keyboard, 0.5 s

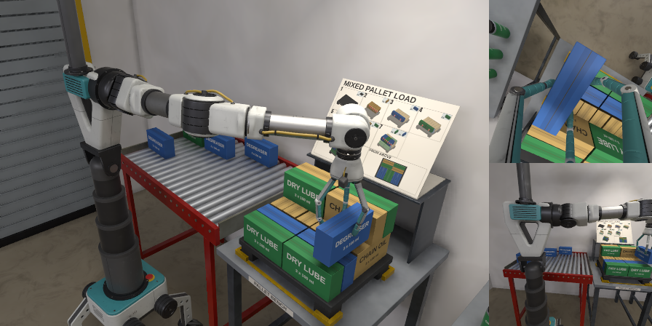R 261 631 859, 2 100 -3, -64 4 76, 77, tips 0 -42 204, 41 22 200, -41 22 199. Base. Camera 1674, 0 46 89, 100 0 0

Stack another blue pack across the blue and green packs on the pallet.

> d8 f23 w10 j1 x15
